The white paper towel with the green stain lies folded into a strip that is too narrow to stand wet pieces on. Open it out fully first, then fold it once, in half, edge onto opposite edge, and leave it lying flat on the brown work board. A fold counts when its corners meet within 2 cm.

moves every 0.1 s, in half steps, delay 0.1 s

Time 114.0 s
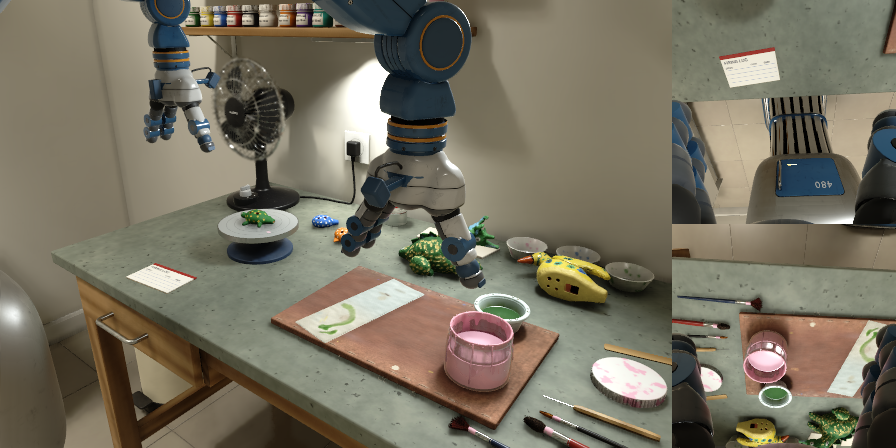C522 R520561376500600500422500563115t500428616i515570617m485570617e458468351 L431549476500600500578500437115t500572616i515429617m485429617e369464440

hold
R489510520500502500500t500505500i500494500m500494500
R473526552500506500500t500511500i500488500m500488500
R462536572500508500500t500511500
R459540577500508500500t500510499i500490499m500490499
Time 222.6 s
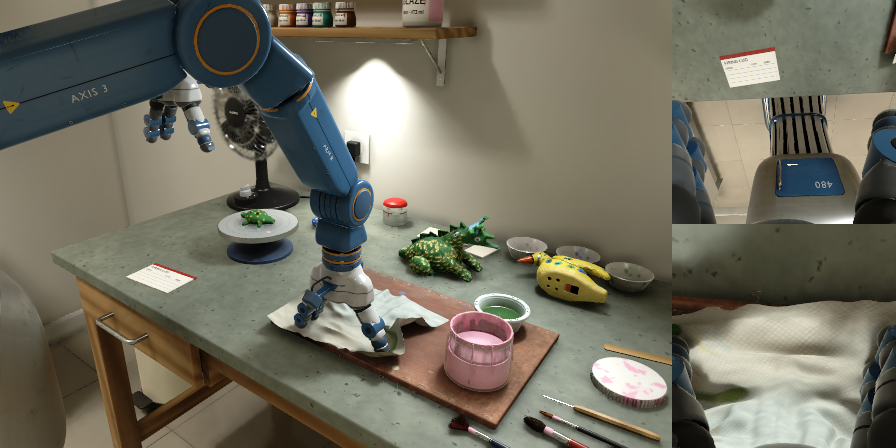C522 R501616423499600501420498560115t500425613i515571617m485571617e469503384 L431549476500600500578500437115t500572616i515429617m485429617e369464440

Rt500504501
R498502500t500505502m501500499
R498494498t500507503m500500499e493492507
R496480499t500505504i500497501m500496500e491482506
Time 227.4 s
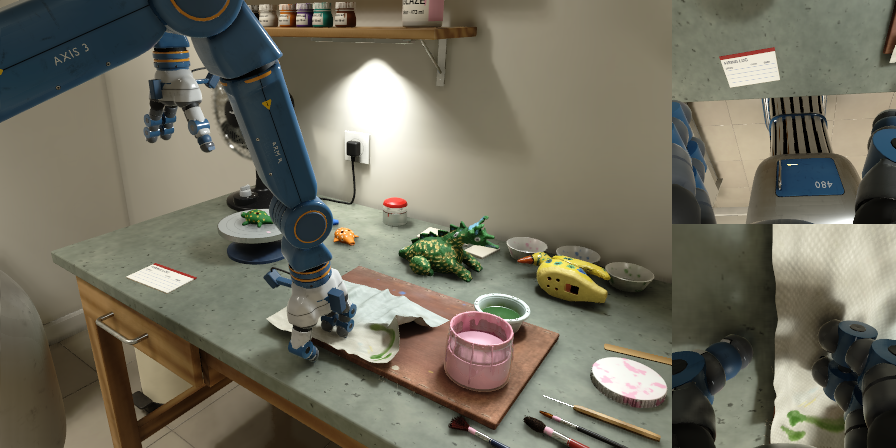C522 R494616418511598516556480581042t500467616i515532618m485532618e462492388 L431549476500600500578500437115t500572616i515429617m485429617e369464440

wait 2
R500500502t500502500i500497500m500497500
R503500504502500500500i500498499m500498499
R503500504504500497500t500505499i500496499m500496499
R503500504506500497500t500505499i500496499m500496499
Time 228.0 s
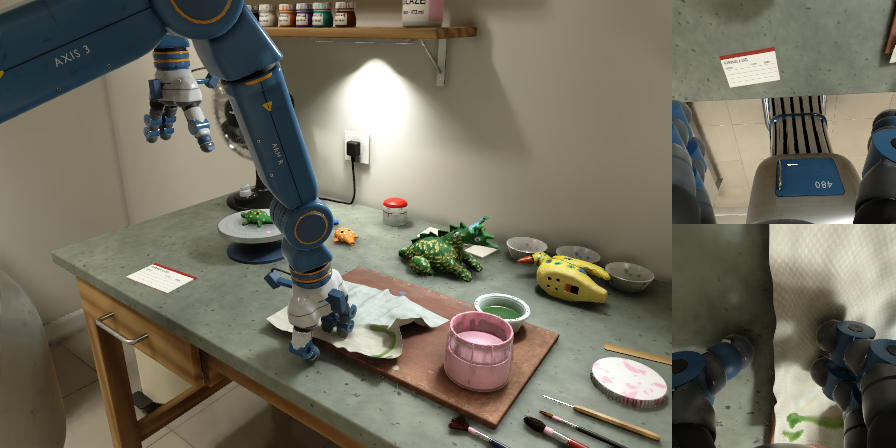C522 R494616419511598516556480580039t500468616i515530617m485530617e463493388 L431549476500600500578500437115t500572616i515429617m485429617e369464440

R501500504506500497500t500507498i500494499m500494499
R503500504504500497500t500504499i500496499m500496499
R503500504504500497500t500505499i500495499m500495499
R503500504t500501501i500498501m500498501
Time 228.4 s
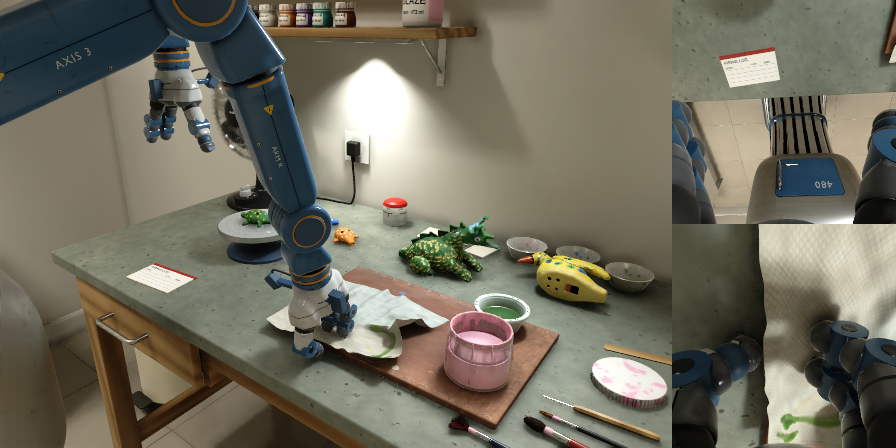C522 R495616420514597520555476580029t500474614i515525616m485526616e464493387 L431549476500600500578500437115t500572616i515429617m485429617e369464440

R502498502t500502501i500498501m500498501
R501498504498500502500i500498501m500498501
R503496506491500506500t500503501i500496501m500496501
R503494504482500511500t500503500i500496500m500496500
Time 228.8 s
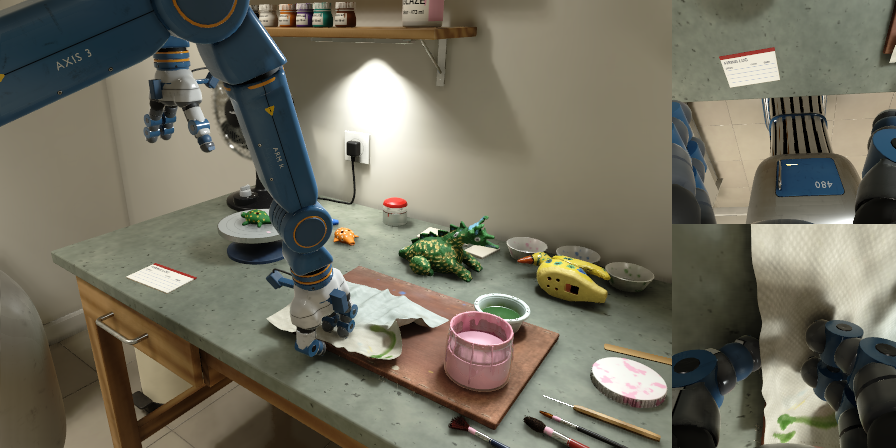C522 R495616420514597520555475580024t500476615i515523617m485523617e464494387 L431549476500600500578500437115t500572616i515429617m485429617e369464440

R503494504477500516500t500504500i500496500m500495500
R500496502477500516500t500502499i500498499m500498499
R500496500484500511500t500504498i500496498m500496498
Rt500507497i500494497m500494497
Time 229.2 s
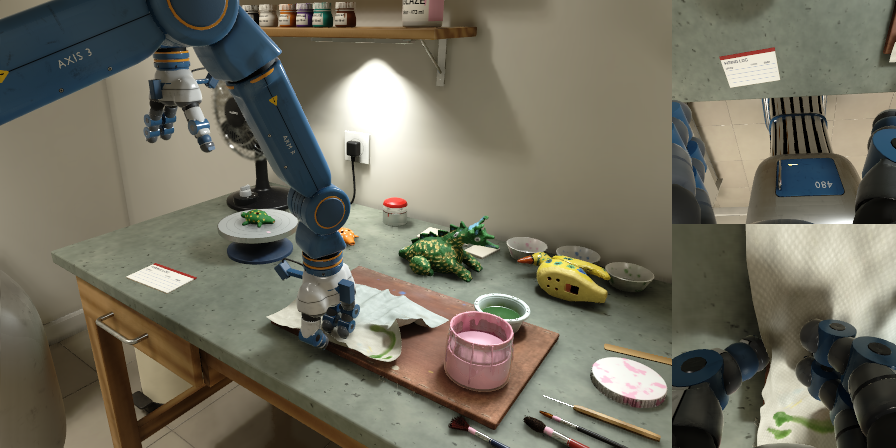C522 R496615421503600505557494582017t500480615i515519617m485519617e459496395 L431549476500600500578500437115t500572616i515429617m485429617e369464440

hold
hold
hold
Ri500498500m500498500
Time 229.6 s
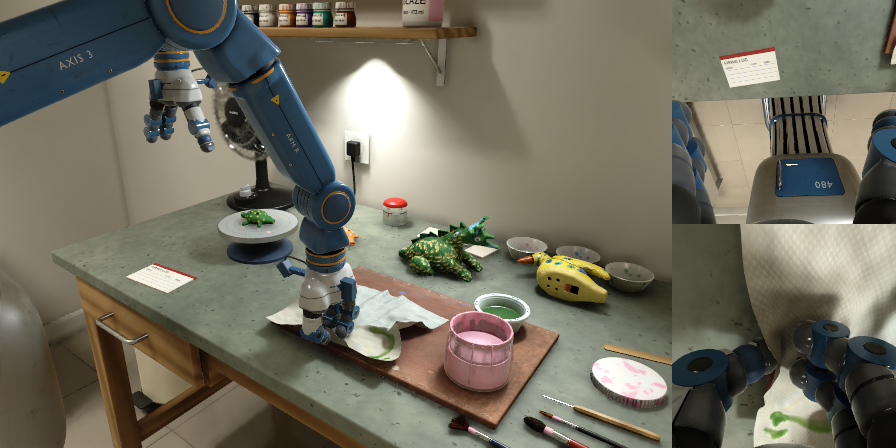C522 R496615421501600502557497582006t500485613i515514615m485514615e459497396 L431549476500600500578500437115t500572616i515429617m485429617e369464440

Rt500495504i500504503m500504503
Rt500496502i500504502m500503502
Rt500498503i500501502m500501502
R500498502504500497500t500502501i500497501m500497501
R503496504507500495500i500497501
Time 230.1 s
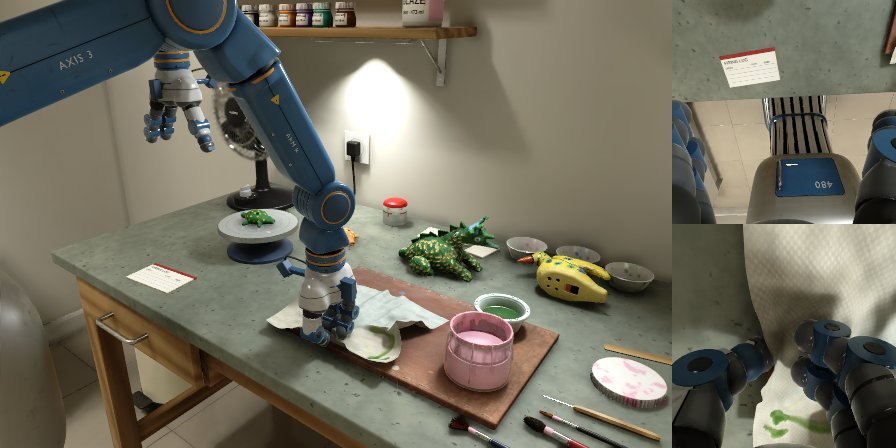C522 R496615421501600502557497582010t500483615i515516617m485516617e459497396 L431549476500600500578500437115t500572616i515429617m485429617e369464440

R502494502509500494500t500504500i500495503m500494503
R502494502509500494500t500505500i500494502m500494502
R502492502509500492500i500493500m500493500
R503492504509500492500t500505500i500493499m500493498
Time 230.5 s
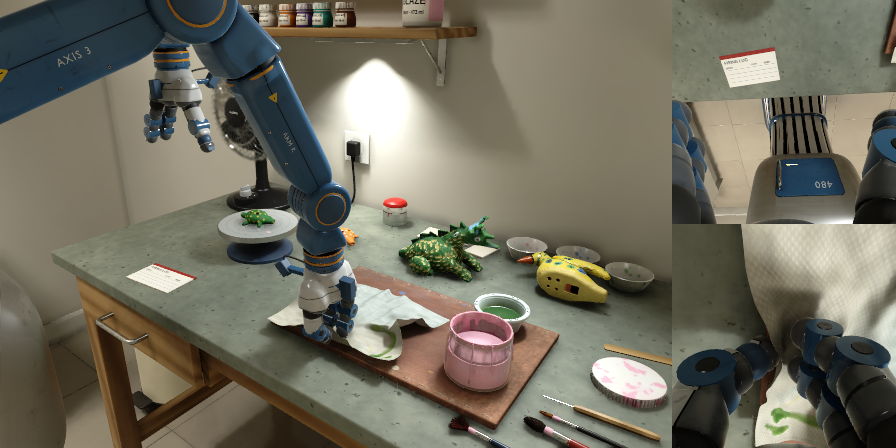C522 R497614422506600508557490582004t500486616i515513620m485513621e460495394 L431549476500600500578500437115t500572616i515429617m485429617e369464440

R500492502511500492500t500505500
R500492500513500492500t500505500
R498494498513500492500t500505500i500497499
R500494498511500494500t500505500
